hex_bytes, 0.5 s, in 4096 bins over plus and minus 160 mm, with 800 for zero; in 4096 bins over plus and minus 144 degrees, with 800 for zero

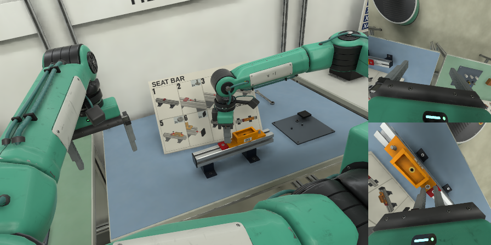R 69 546 724, -1 100 0, -18 0 -98, 20. L -228 342 446, 0 100 0, -93 0 -36, 110. Base. Camera 1520, -8 54 84, 99 15 0

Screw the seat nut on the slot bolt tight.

85E7D486C800800800D12800800800800800800000800800800
